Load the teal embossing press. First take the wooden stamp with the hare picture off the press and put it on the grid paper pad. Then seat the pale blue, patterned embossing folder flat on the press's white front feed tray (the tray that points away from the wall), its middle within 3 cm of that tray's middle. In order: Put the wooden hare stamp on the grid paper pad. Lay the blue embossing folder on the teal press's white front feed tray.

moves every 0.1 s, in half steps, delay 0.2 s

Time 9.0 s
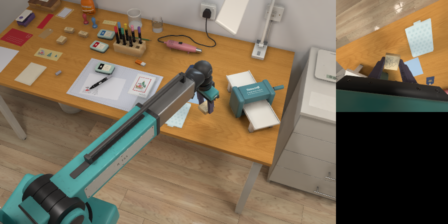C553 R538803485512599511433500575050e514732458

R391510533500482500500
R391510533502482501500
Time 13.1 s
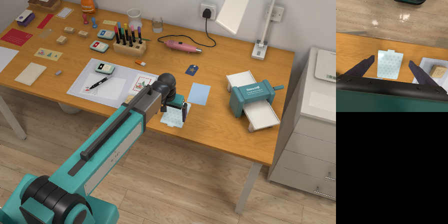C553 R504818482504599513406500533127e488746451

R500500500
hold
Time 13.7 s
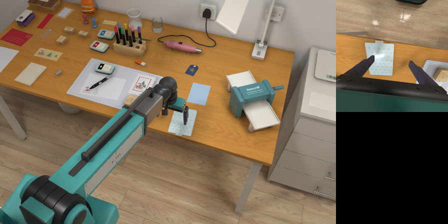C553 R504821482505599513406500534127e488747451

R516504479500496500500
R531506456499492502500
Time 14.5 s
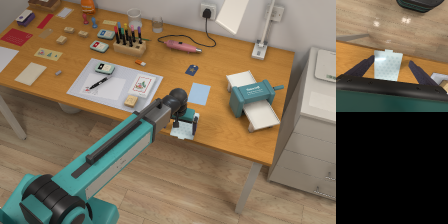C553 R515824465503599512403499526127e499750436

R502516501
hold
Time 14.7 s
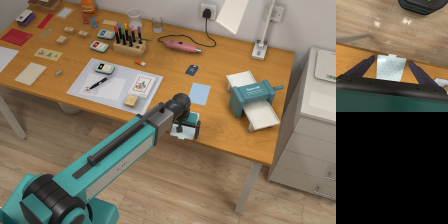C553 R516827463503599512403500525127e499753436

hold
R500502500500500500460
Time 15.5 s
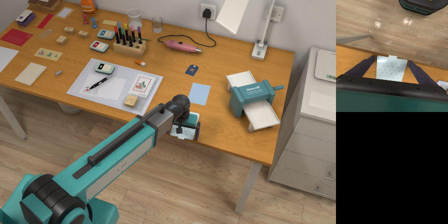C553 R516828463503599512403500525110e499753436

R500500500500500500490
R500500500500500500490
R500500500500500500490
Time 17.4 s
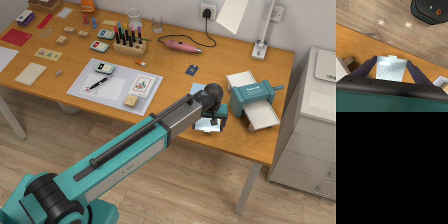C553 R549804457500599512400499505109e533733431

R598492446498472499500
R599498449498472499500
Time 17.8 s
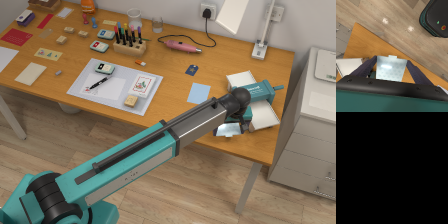C553 R570802446497599512401499485109e554731423

R609502493498486499500
R610502513498492499500
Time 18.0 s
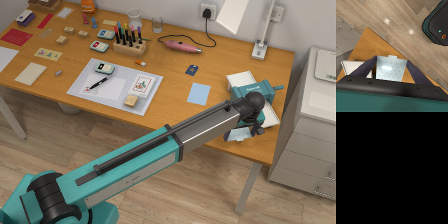C553 R581802442497599512403499476109e565731421

R609500527
R598504536501500498500
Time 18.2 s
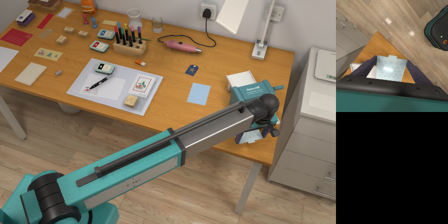C553 R593802442496599511404499472109e577732423

R583510541
R551516542
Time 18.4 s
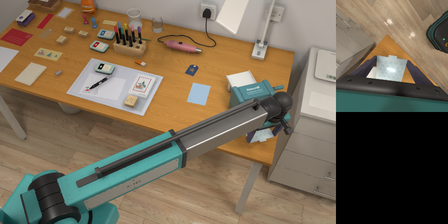C553 R605802446496599511404499471109e588732427

R523520538
R505512525
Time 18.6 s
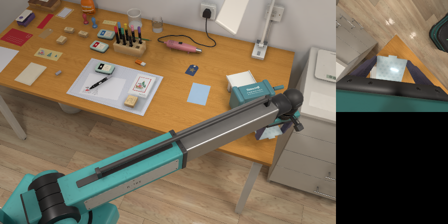C553 R613804450496599511404499471109e595733431

hold
hold
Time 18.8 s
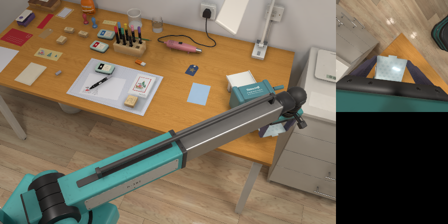C553 R614806454496599511404499471109e595735434

hold
R496508510
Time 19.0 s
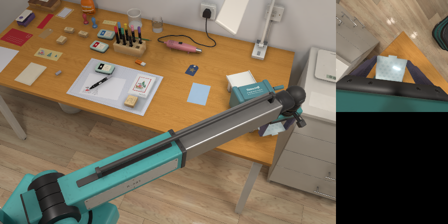C553 R614806454496599511404500471109e595735434

R494516517
R493516522
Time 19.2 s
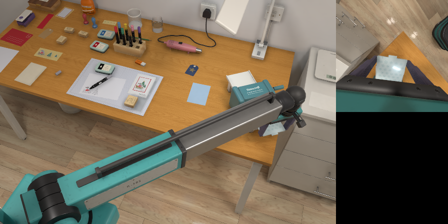C553 R614806454497599511404500471109e595735435

R494512517
R495510516
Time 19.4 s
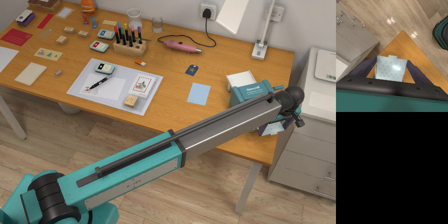C553 R613808457496599511404500471109e594737437

R497506512
R497504508
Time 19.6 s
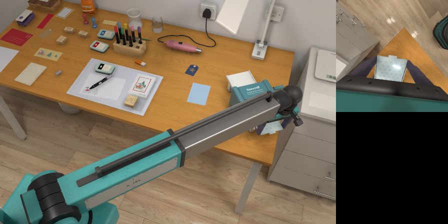C553 R613809458496599511404500471109e594738438

hold
hold
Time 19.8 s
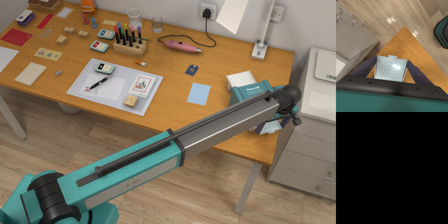C553 R613810460497599512404500471109e594738439

hold
R500500500500500500519
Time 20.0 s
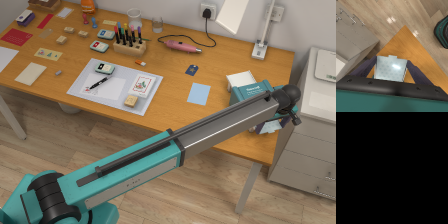C553 R612810460497599512404500471109e593738439

hold
hold
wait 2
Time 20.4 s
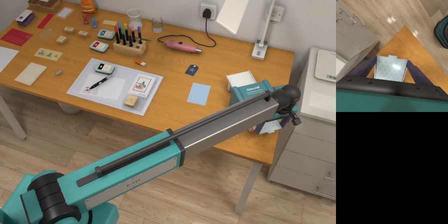C553 R612810460497599512404500471109e593738439

hold
R500498500
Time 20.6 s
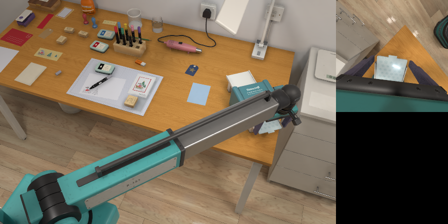C553 R612810460497599512404500471128e593738439

R502482494
R505462484
R509448468
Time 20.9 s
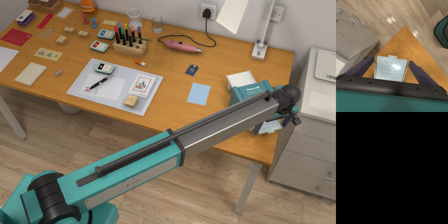C553 R612809460497599512404500471128e593737438

R513442454
R517448447
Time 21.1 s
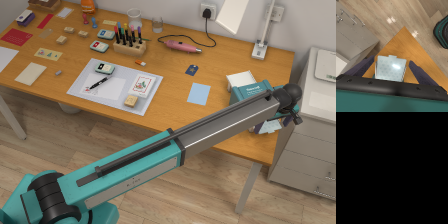C553 R613804457497599512404500471128e594732436

R517456447
R514464456
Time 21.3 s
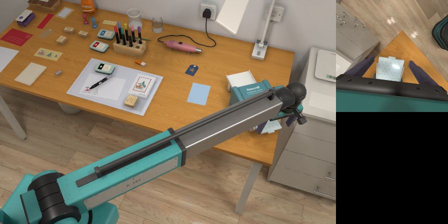C553 R615798452497599512404500471128e595727430

R510472466
R505484482
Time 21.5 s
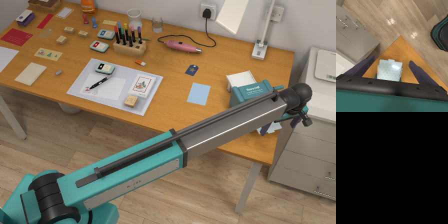C553 R616794446497599512404500471128e597724426

hold
hold
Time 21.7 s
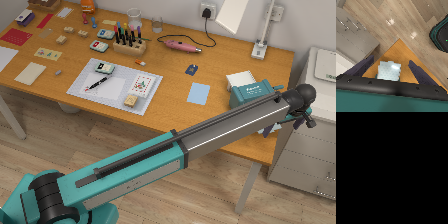C553 R617791443497599512404500471128e597722424

hold
hold
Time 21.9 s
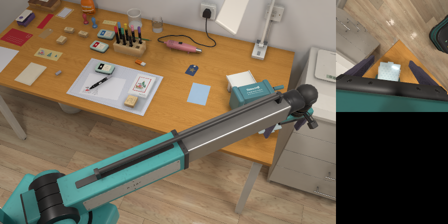C553 R617791443497599512404500471128e597722424

hold
hold
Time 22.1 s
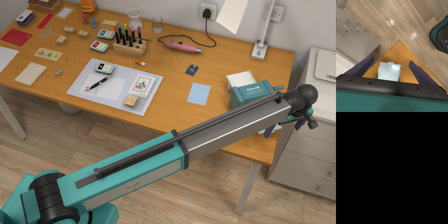C553 R617791443497599512404500471128e597722424

hold
hold
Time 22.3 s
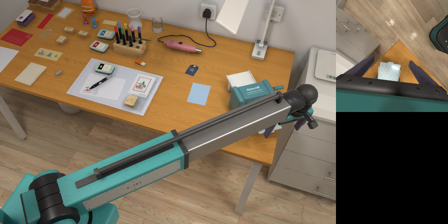C553 R617791443497599512404500471128e597722424

hold
hold
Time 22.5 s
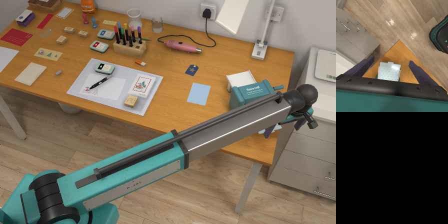C553 R617791443497599512404500471128e597722424

done
